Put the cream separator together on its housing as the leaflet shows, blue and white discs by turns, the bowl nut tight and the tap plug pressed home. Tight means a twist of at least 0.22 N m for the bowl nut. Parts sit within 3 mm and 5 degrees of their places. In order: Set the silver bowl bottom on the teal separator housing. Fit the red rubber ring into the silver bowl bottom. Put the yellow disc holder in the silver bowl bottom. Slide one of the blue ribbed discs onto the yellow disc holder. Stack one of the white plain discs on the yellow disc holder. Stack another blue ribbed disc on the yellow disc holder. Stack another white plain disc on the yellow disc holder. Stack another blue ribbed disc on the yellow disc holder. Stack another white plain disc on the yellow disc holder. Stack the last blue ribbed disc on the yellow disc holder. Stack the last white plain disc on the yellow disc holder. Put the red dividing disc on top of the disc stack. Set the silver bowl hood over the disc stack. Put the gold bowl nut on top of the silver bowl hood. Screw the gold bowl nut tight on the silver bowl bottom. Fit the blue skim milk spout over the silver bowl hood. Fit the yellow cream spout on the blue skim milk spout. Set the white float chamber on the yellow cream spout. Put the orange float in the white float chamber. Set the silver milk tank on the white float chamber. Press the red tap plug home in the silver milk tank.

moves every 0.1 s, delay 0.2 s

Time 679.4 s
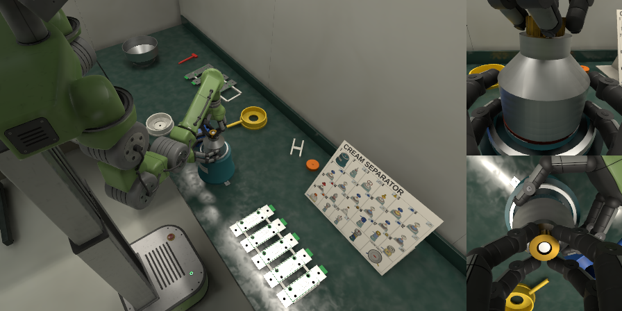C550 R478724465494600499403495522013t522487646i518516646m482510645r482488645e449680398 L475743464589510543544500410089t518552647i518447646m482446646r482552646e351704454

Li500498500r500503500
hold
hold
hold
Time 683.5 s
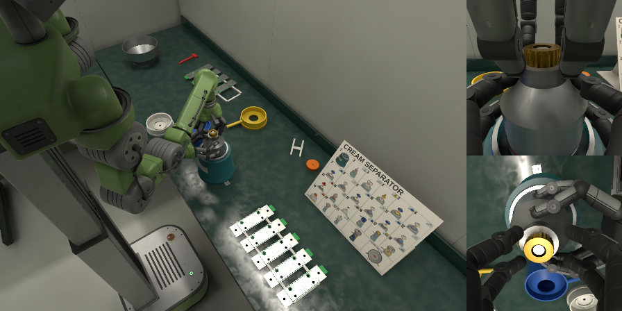C550 R476724465500600500409500459042t519471647i518529646m482529646r482471646e447678396 L476737464589508544544501410049t519533646i518468645m482452647r482548647e351704453

hold
hold
hold
hold
Lm500516500
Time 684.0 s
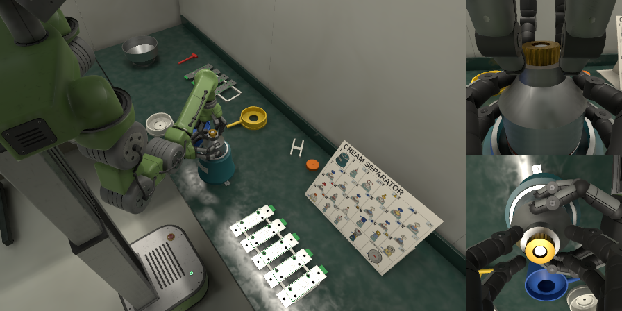C550 R476724465500600500409500459042t519471647i518529646m482529646r482471646e447678396 L476737465589509544544501410057t518537647i518464646m482451646r482548646e351704453

hold
Li500503500r500485500
Li500504500m500517499
Li500505500m500518499r500484500
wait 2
Lr500483499
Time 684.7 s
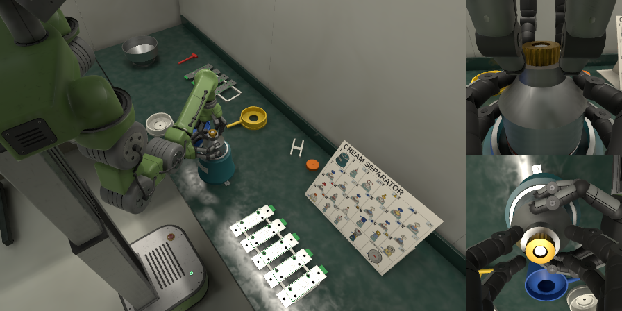C550 R476724465500600500409500459042t519471647i518529646m482529646r482471646e447678396 L476737465589509544544501410057t518537647i518464646m482451646r482548646e351704453

Li500505499
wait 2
Li500504500
Lm500517499r500484499
Li500503500r500484500
Lr500485500
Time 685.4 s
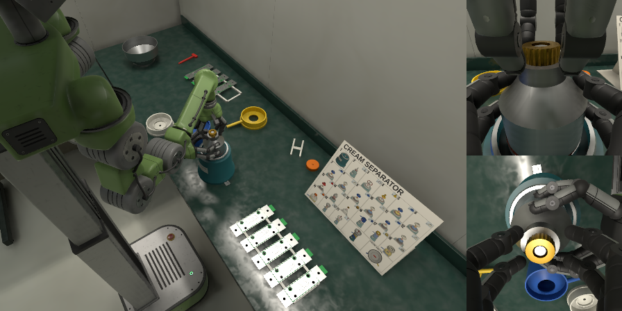C550 R476724465500600500409500459042t519471647i518529646m482529646r482471646e447678396 L476737465589509544544501410057t518537647i518464646m482451647r482548646e351704453

Lm500516499
hold
Lm500516500
Lt500500499
Li500503501r500486500
hold
Li500503500
Lm500515499
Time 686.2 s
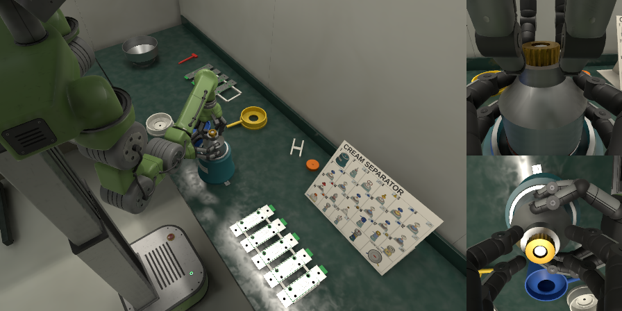C550 R476724465500600500409500459042t519471647i518529646m482529646r482471646e447678396 L476738465589509544544501410058t518537646i518463646m482451647r482548646e351704453

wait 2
Lt500500501i500503500m500515500
Lr500487499
Lt500501500i500502500m500514500
Lt500500499i500503500m500515500r500486500
Lt500499500i500504500
Lt500499500i500504500
hold
Li500504500m500516499r500485499
Lt500499500i500505500
hold
Li500504500
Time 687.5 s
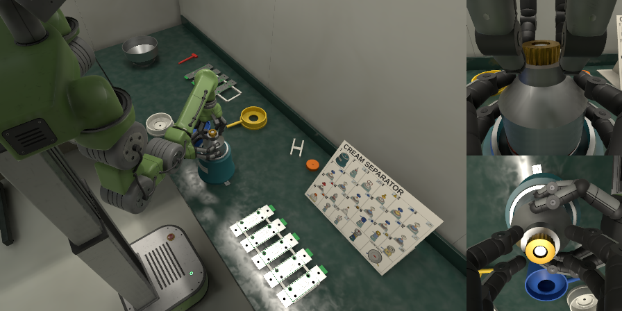C550 R476724465500600500409500459042t519471647i518529646m482529646r482471646e447678396 L476738465589509544544501410058t519538646i518463646m482451646r482548646e351704453

Li500503500m500515500r500486500
Lt500501500i500502500m500514500r500487500
hold
hold
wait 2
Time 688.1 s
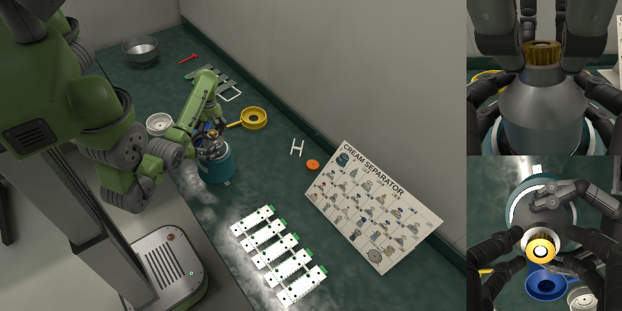C550 R476724465500600500409500459042t519471647i518529646m482529646r482471646e447678396 L476738465589510544544501410060t519539646i518462646m482451646r482548646e351704453

R502500501499500501500
R502501503498500501500 Lm500515499
R503502504498500501500 Lt500499500
R503502504498500500500 Lm500515500
Lm500514500
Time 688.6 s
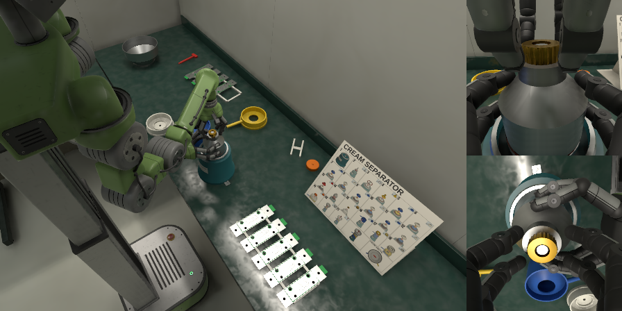C550 R476724465499600498409498459042t519471647i518529646m482529646r482471646e448678397 L476738465589510544544501410061t519539646i518462646m482451646r482548646e351704453

hold
hold
hold
R501500500
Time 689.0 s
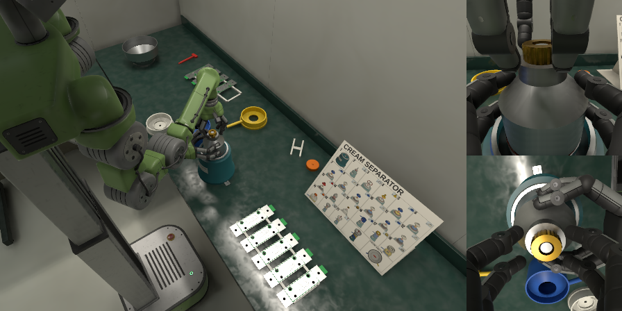C550 R477724466499600496409498459042t519471647i518529646m482529646r482471646e448677399 L476738465589509544544501410060t519539646i518462646m482451646r482548646e351704453

R502501500
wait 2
Lr500486500
R501500499
hold
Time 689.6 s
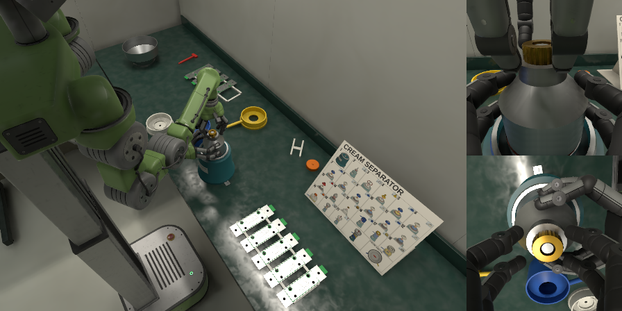C550 R477725466499600496409498459042t519471647i518529646m482529646r482471646e448677399 L476738465589509544544501410060t519538646i518462646m482451646r482548646e351704453

hold
Li500504500m500515500
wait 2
Lm500515499
Lr500486500
hold
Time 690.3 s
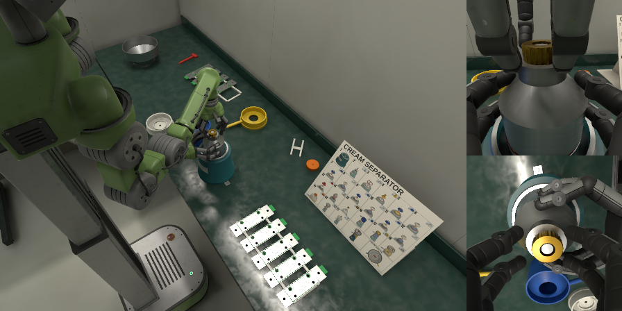C550 R477725466499600496409498459042t519471647i518529646m482529646r482471646e448677399 L476738465589509544544501410060t519538646i518463646m482451646r482548646e351704453

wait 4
Li500503500m500515500
hold
hold
hold
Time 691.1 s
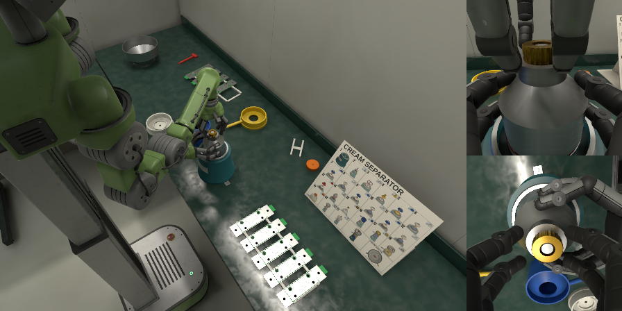C550 R477725466499600496409498459042t519471647i518529646m482529646r482471646e448677399 L476738465589510544544501410060t519538646i518463646m482451646r482548646e351704453

Li500504500
hold
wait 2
Lt500499500r500485500
Lm500516500
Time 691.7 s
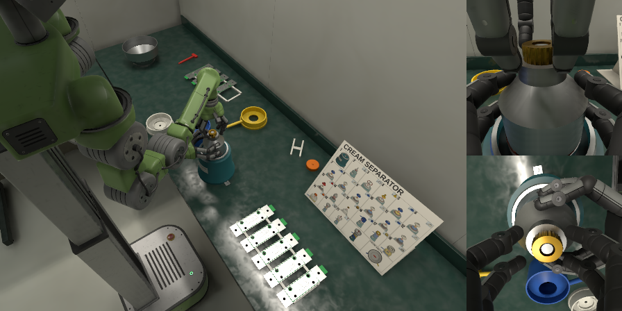C550 R477725466499600496409498459042t519471647i518529646m482529646r482471646e448677399 L476738465589510544544501410060t519538646i518463646m482451646r482548646e351704453

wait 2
Lt499498499i500505499m500517499r500484499
Li500506500m500518499r500483499
Lt500498500
Lt500500501i500504500m500516499r500485500
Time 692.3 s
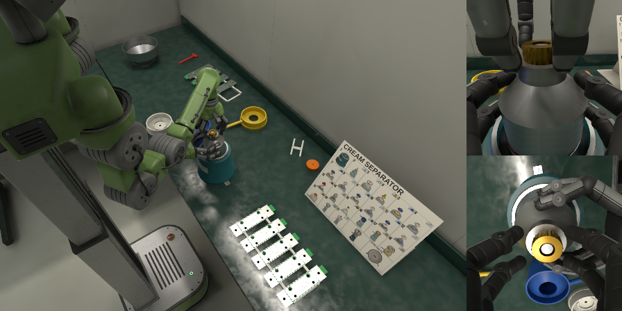C550 R477725466499600496409498459042t519471647i518529646m482529646r482471646e448677399 L476738465589509544544501410059t519538646i518463646m482451647r482548646e351704453

Li500503500r500486500
Li500502500m500515500
Li500503500m500516500r500485500
Li500504500
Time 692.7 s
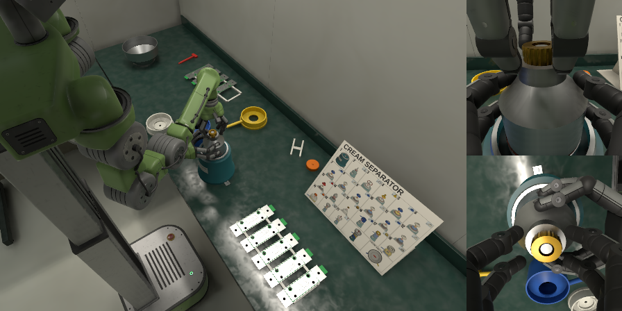C550 R477725466499600496409498459042t519471647i518529646m482529646r482471646e448677399 L476738465589509544544501410058t519537647i518464646m482451646r482548646e351704453

Lt500498499i500505499m500517499r500484499
Li500506499m500518499r500483499
hold
Li500504500m500517499r500484500
Lt499500500i500503500m500516499r500485500
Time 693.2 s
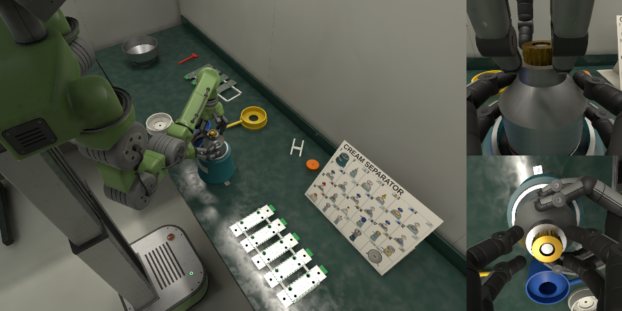C550 R477725466499600496409498459042t519471647i518529646m482529646r482471646e448677399 L476738465589509544544501410057t519537646i518464645m482451646r482548646e351704453

Lt500501500i500502500m500515499r500486500
Li500501501m500514500r500486500
Lt500501500r500487500
hold
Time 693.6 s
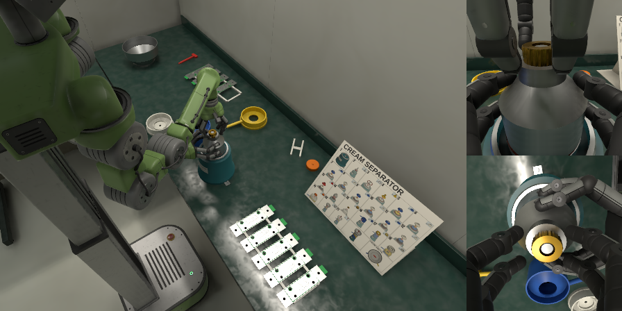C550 R477725466499600496409498459042t519471647i518529646m482529646r482471646e448677399 L476738465589509544544501410059t519538646i518463646m482451646r482548646e351704453

Li500503500
Lt500499500i500504499m500516499r500485499
hold
Li500504500m500516500
Lm500515500r500486500
Li500502500m500514500r500487500
Lt500501500
hold
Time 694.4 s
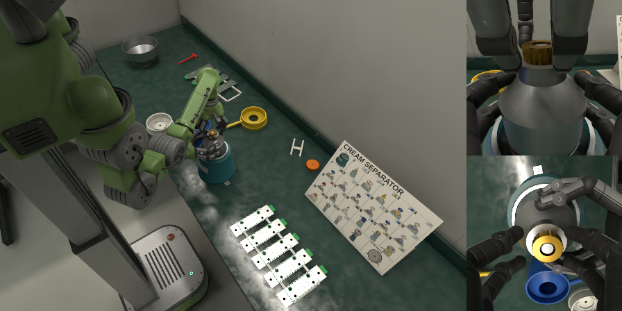C550 R477725466499600496409498459042t519471647i518529646m482529646r482471646e448677399 L476738465589509544544501410059t519538646i518463646m482451646r482548646e351704453

R500500499
R499499498 Lt500499500
R498498498
hold
hold
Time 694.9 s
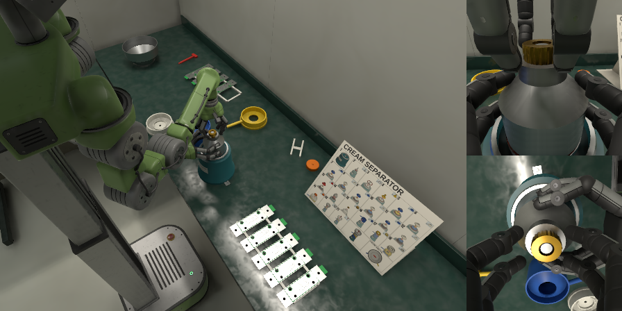C550 R477724466499600496409498459042t519471647i518529646m482529646r482471646e448677399 L476738465589510544544501410061t519539646i518462646m482451646r482548646e351704453

hold
hold
hold
hold
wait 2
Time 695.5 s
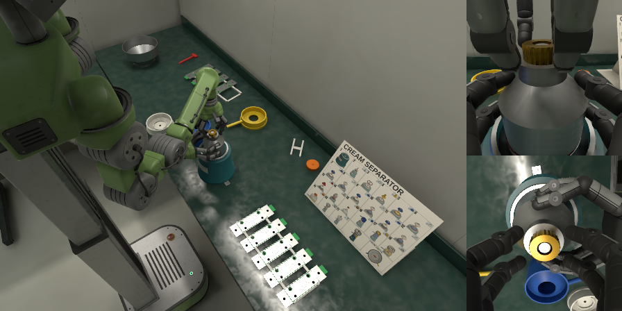C550 R477724466499600496409498459042t519471647i518529646m482529646r482471646e448677399 L476738465589510544544501410061t519539646i518462646m482451646r482548646e351704453

hold
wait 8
R501500499t500502500i500499500m500499500r500501500
R501500498t500505500i500495500m500496500r500505500
hold
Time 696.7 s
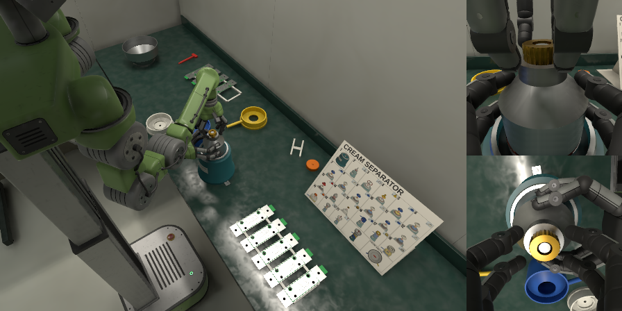C550 R477724466499600496409498459042t519471647i518529646m482529646r482471646e448677399 L476738465589510544544501410061t519539646i518462646m482451646r482548646e351704453

R501499499t500505500i500495500m500496500r500505500
Rt499505500i500496500m500496500r500505500
Rt499505500i500496500m500496500r500505500
Rt500505500i500496500m500496500r500505500
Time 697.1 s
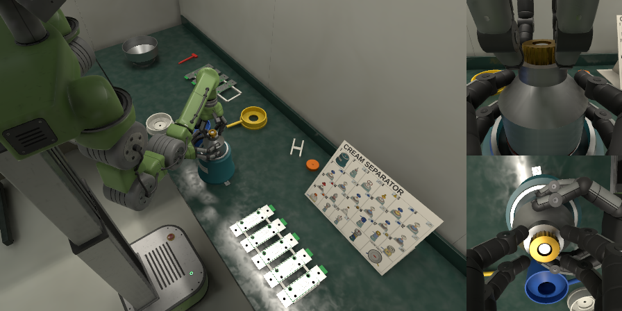C550 R477724466499600496409498459030t519478647i518524646m482525646r482476646e448677399 L476738465589510544544501410061t519539646i518462646m482451646r482548646e351704453

Rt500505500i500496500m500496500r500505500
Rt500505500i500496500m500496500r500505500
Rt500505500i500496500m500496500r500505500
Rt500505500i500496500m500496500r500505500
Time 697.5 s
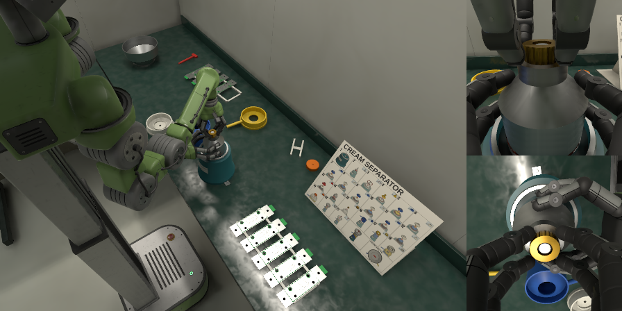C550 R477724466499600496409498459019t518484647i518519646m482520646r482482646e448677399 L476738465589510544544501410061t519539646i518462646m482451646r482548646e351704453

Rt500506500i500496500m500496500r500505500
Rt500506499i500495500m500496500r500505500
Rt500506499i500495500m500495500r500506500
R500502499t500506500i500494500m500495500r500506500
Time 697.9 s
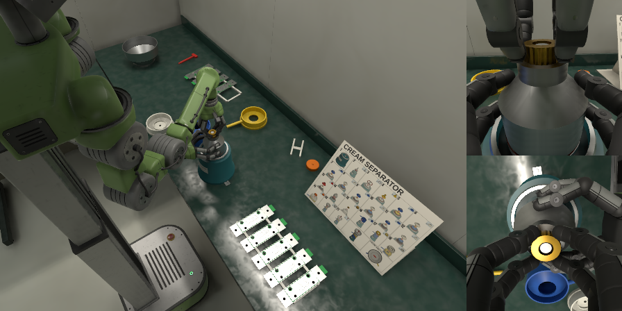C550 R477724466499600496409498459012t519489647i518516647m482516647r482487647e448677399 L476738465589510544544501410061t519539646i518462646m482451646r482548646e351704453

Ri500493499m500495499r500507499
Ri500493499m500494499
Rt498503499i500498499m500495500
R500502499500501501500m500496501 Lt499500500i500502501m500513500r500488501
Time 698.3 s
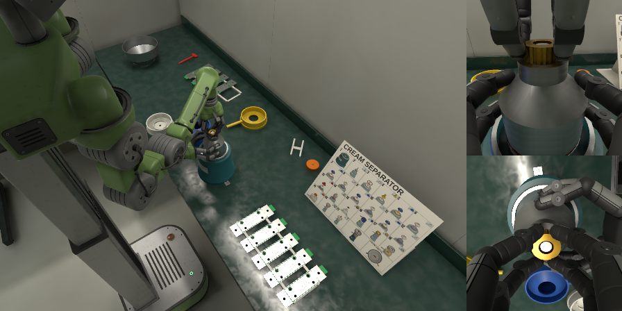C550 R477724466500600496409498458005t520493648i518514648m482510646r482492647e448677399 L476738464590510543543502410061t519539646i518462646m482451646r482548645e350704453

Rt497507497i500488496m500494498r500508497 Lt500501500i500501501m500511500r500489501
Rt497518491i500471487m500480488r500523487 Lt500499500i500503500m500513499r500487500
Rt497526484i500459476m500469477r500535476 Lt500497500i500506499m500516499r500485500
Rt496526483i500457474m500469476r500538474 Li500507499m500517499r500484500
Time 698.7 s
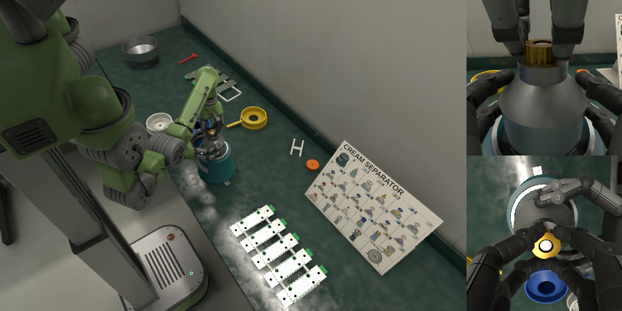C550 R477723466500600496409498458005t522496647i518516647m482504646r482493647e448676399 L476738464590510543543502410063t519540646i518461647m482451646r482548646e350704453

Rt497513491i500460476m500477483r500540474 Li500505500m500516500r500486501
Lt499500500i500502500m500514500r500487501
Rr500541472 Lt500501500r500488501
R505499499 Lm500515499
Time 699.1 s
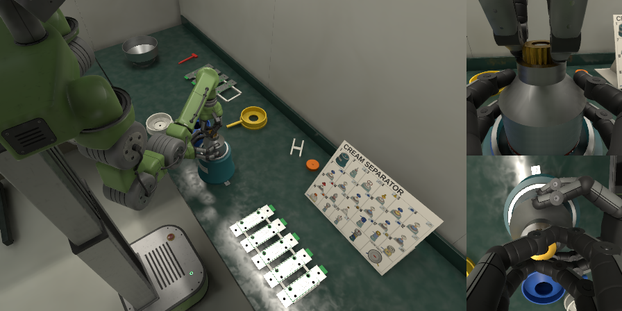C550 R476724466499600496410497457000t521510639i518511645m482496641r482491647e448677399 L476738464590510542542502409059t519538646i518463646m482450647r482548645e350704452

Rt497511492 Li500504500m500516499r500487501
Rr500540473 Lt500499500
hold
Rm500475482 Li500505500m500518499r500487502
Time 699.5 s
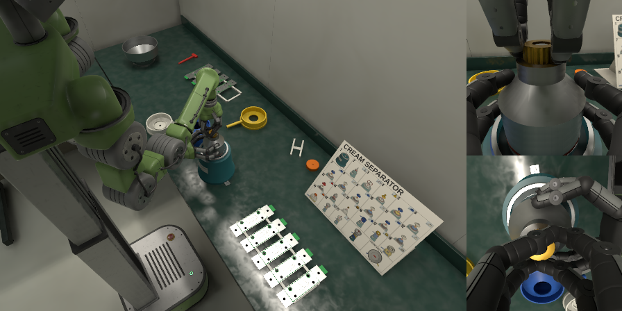C550 R476724466498600496410496456000t521510639i518511645m482497641r482493646e448677399 L476738464590510541542501409061t519539646i518461646m482449647r482547645e350704452

Rt498511492 Lt500506500i500494500m500506500r500496501
Li500494500
hold
Lm500508499
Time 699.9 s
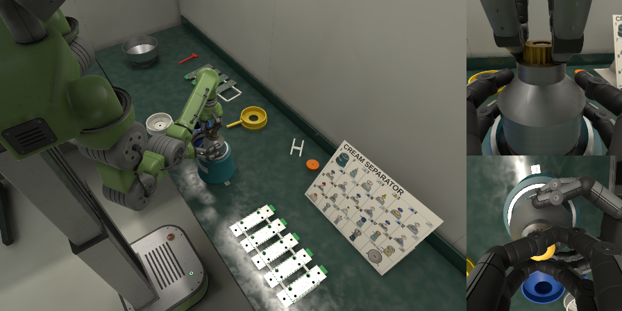C550 R476724466498600497410497457000t519510639i518512645m482497641r482492646e448677398 L476738464590510542542501409066t518541646i518459647m482449647r482548645e350704452

hold
hold
Rr500540472 Lr500495501
hold
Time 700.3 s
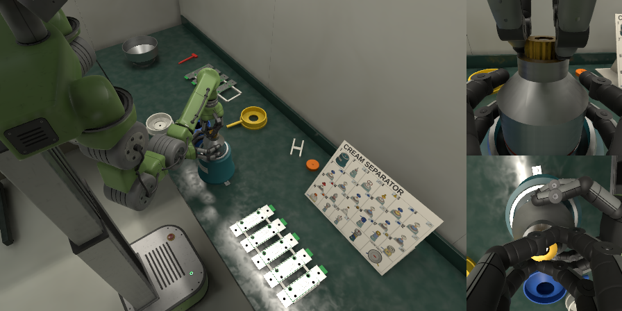C550 R477724466499600496410497457000t520510639i518512645m482497641r482492647e448677398 L477739465590510543543500410073t518544646i518455647m482450646r482549646e350704452

hold
Lm500508500
hold
hold
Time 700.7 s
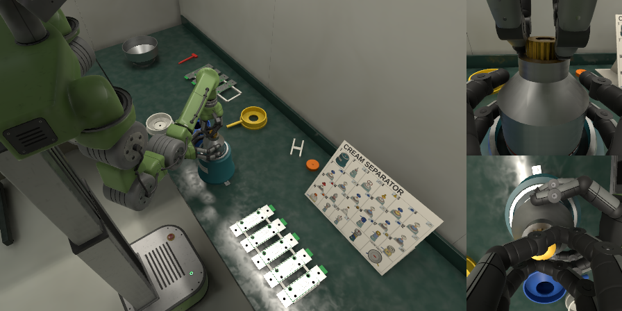C550 R476724466499600497410497457000t520510639i518512645m482497641r482492647e448677398 L477739465590510543543500410073t518544646i518455647m482449647r482550646e351704452

hold
Rr500540473
hold
hold
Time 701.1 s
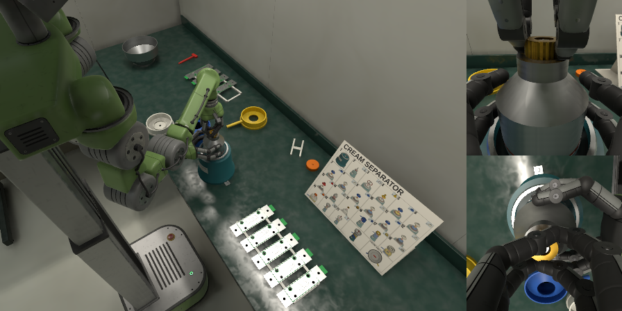C550 R477725466499600497410498457000t520510639i518512645m482497641r482492646e448677398 L477739465590510543543500410073t518544646i518455647m482449647r482550646e351704452

hold
hold
hold
hold
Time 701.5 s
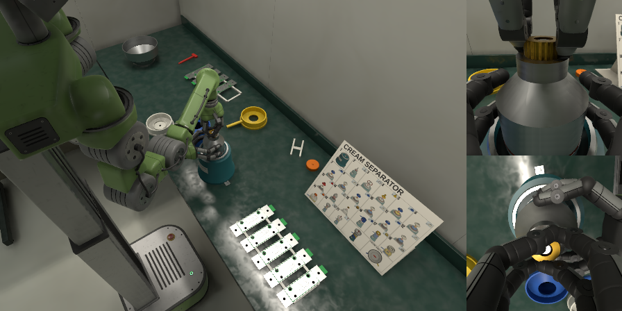C550 R477725466500600497410499457000t521509639i518510645m482497641r482492646e448678398 L477739465590510543543500410073t518544646i518455647m482449647r482549646e351704452

hold
hold
hold
hold
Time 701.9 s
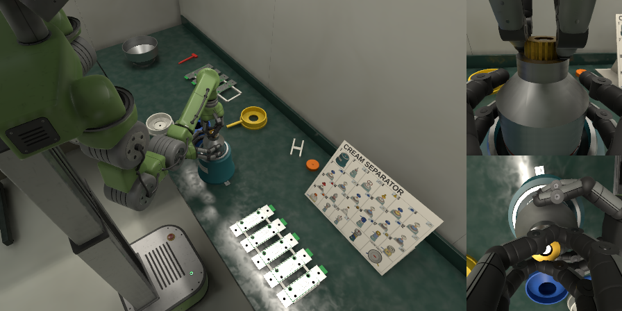C550 R477725466500600497410499457000t522509639i518511645m482497641r482492646e448677398 L477739465590510543543500410073t518544646i518455647m482449647r482549646e351704452

hold
hold
hold
hold
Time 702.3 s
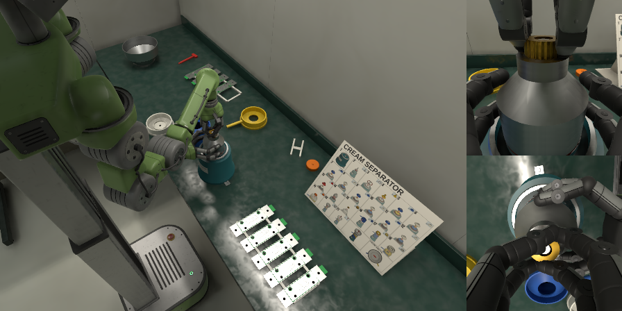C550 R477724466500600497410499457000t521509640i518510645m482497641r482492646e447678398 L477739465590510543543500410073t518544646i518455647m482449647r482550646e350704452

R498495499t496509494i500466480m500479485r500536477
R498494499t497493501i500484491m500496496r500517490
Rt497472506i500507499m500521504r500491499
Rt499467507i500519502m500532506r500480501
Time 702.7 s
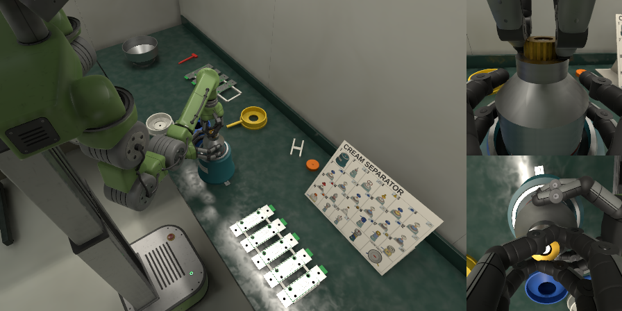C550 R477724466500600497410499457000t521509639i518511646m482497641r482492646e447677398 L477739465590510543543500410073t518544646i518455647m482449647r482550646e351704452

Rt498469508i500515502m500530506r500483501 Lr500494500
Rt499478504
Rt499491501i500505500
Rt500497500i500501500
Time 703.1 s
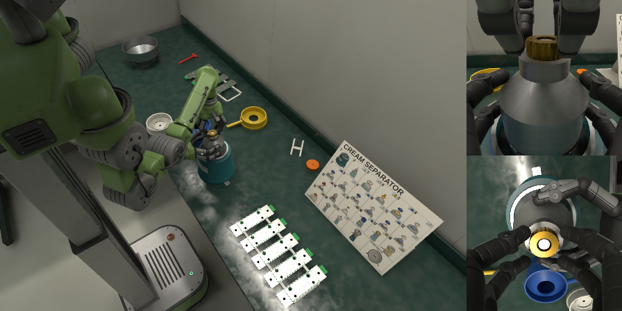C550 R476723466499600496409498459035t519476646i518527647m482525646r482474647e448676399 L476739464589510543544500410072t518544646i518456647m482450646r482549646e351704452

hold
Rt500501500 Lr500494501
hold
R500499499
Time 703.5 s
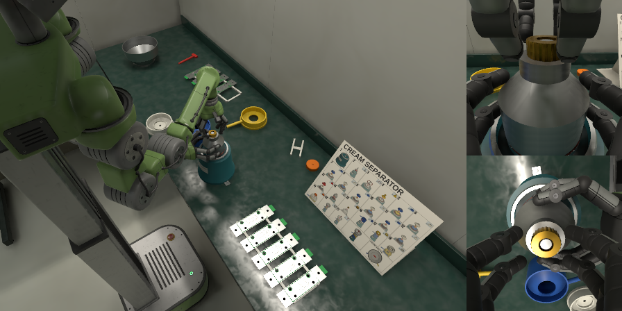C550 R477723466499600496409497459043t519471647i518529647m482528646r482471647e448676399 L476739465589510544544500410072t519544646i518456647m482450646r482549646e351704453

R500499499
R500499499
R500499499
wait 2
Lt500511500i500489500
Lt500512500
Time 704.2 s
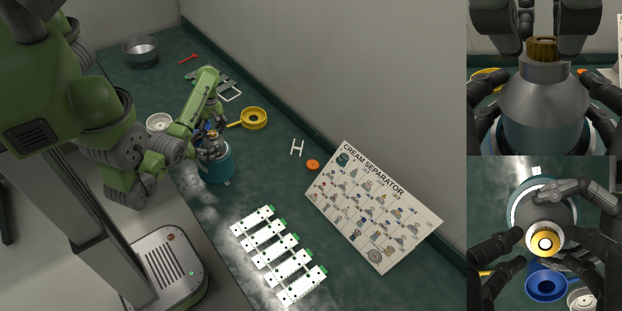C550 R477723466499600496409497459042t518471647i518529647m482528646r482471647e448676399 L476739465589510544544500410072t519544646i518456647m482450646r482549646e351704453

Lt500511500i500489499
Lt500507500i500493499
Li500495500
hold
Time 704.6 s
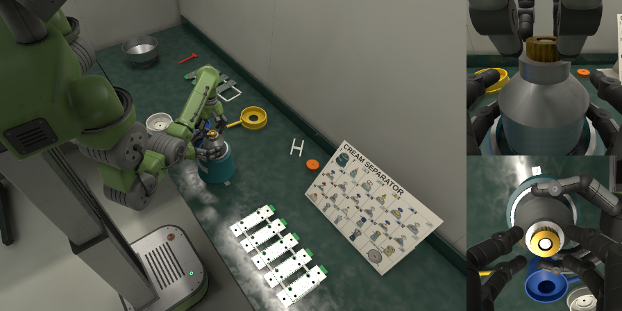C550 R477723466499600496409497459042t518471647i518529647m482528646r482471647e448676399 L476739465589510544544500410096t519556647i518445647m482450646r482549646e351704453

hold
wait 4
R500501498501500500500
R500502497502500500500
R500503497503500499500
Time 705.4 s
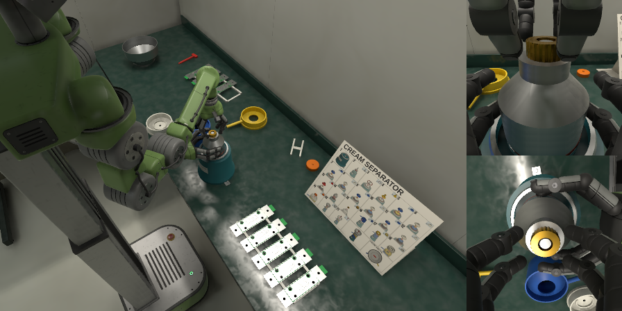C550 R477723466499600496409497459042t518471647i518529647m482528646r482471647e448676399 L476739465589510544544500410103t519559647i518440647m482450646r482549646e351704453

R500503497503500499500
R500502497
hold
hold
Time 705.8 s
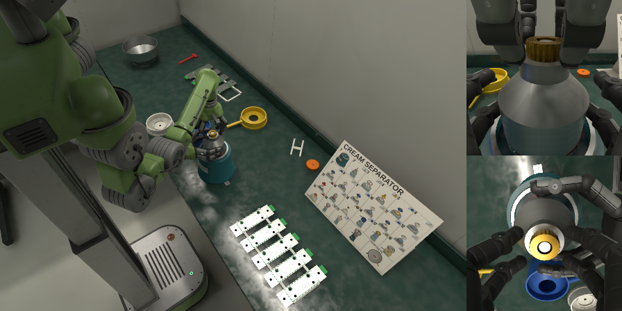C550 R477724465500600500409500459042t518471647i518529647m482528646r482471647e447678396 L476739465589510544544500410103t519559647i518440647m482450646r482549646e351704453

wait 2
Rt500509500i500491500m500491500r500509500
Rt500515500i500491501m500492501r500508501
Rt500514500i500491501m500492501r500509501
Ri500490500m500491500r500510500
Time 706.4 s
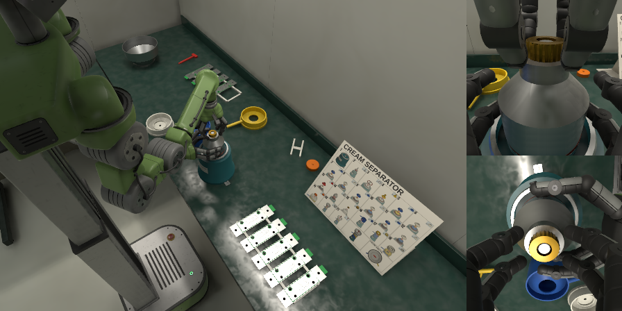C550 R477724465500600500409500459038t518473647i518527647m482527647r482473647e447679396 L476739465589510544544500410103t519559647i518440647m482450646r482549646e351704453

Ri500492499m500492499r500508499
Ri500493498r500507498
Rr500503499
hold
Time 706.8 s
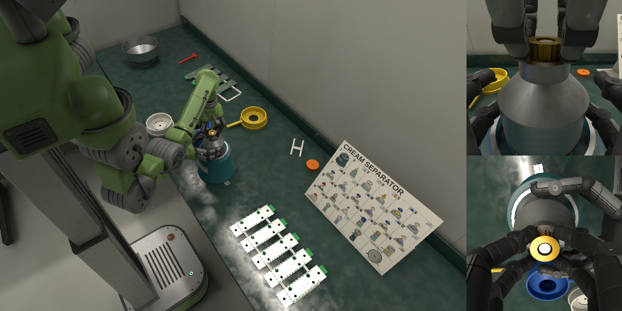C550 R477724465500600500409500459014t519486647i518516648m482516647r482485647e447679396 L476739465589510544544500410103t519559647i518440647m482450646r482549646e351704453

Rr500501500
Ri500497500
hold
hold
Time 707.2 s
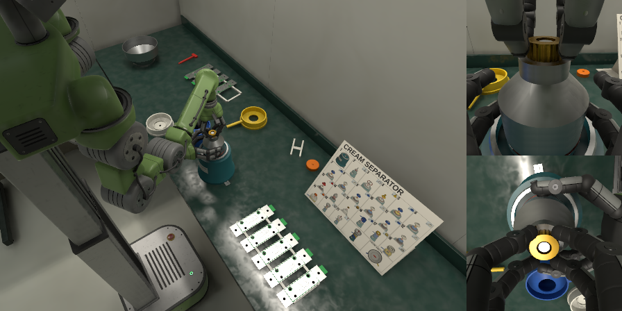C550 R477724465500600500409500458014t519486647i518516647m482514647r482487647e447678396 L476739465589510544544500410103t519559647i518440647m482450646r482549646e351704453

R501502499500506500500
R501502499500510500500
R501502499500513501500
R501502499500512501500
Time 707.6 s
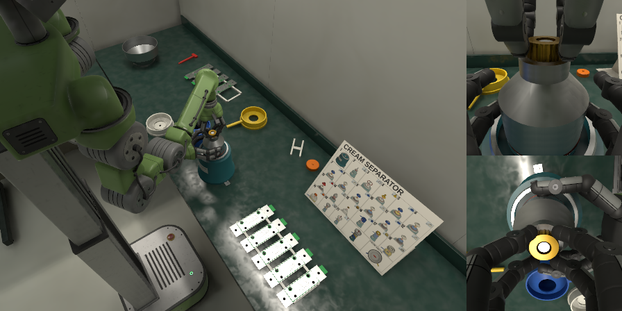C550 R477724465500600500408500460014t519486647i518516647m482514647r482487647e447678396 L476739465589510543544500410103t519559647i518440647m482450646r482549646e351704453

R501502499500508500500
hold
hold
hold
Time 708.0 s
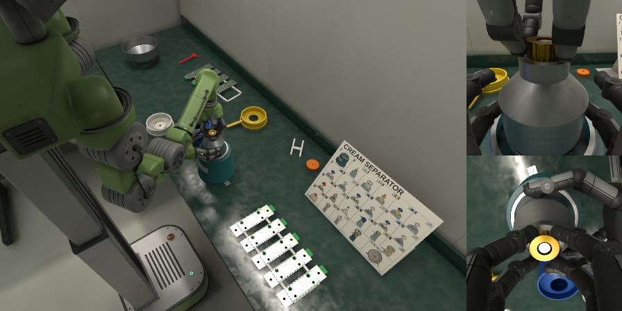C550 R477724465500600500403500474013t519486647i518515647m482514647r482486647e447679397 L476739465590510543544500410103t519559647i518440647m482450646r482549646e351704453

Rt500506500i500494500m500494500r500505500
hold
Rr500505500
R500502499t499503499i500495499
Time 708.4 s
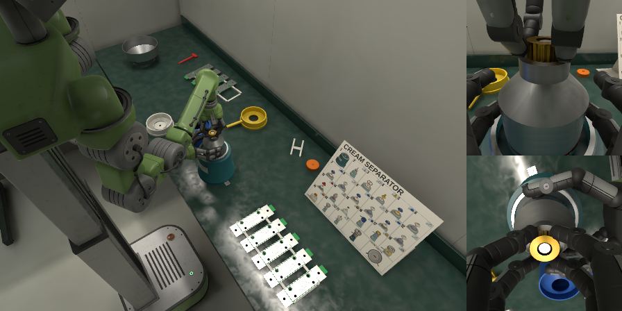C550 R477724465500600500403500475011t519487647i518514647m482513647r482487647e447679397 L476739465589510544544500410103t519559647i518440647m482450646r482549646e351704453

hold
Rt497502500
Rt497502500
hold
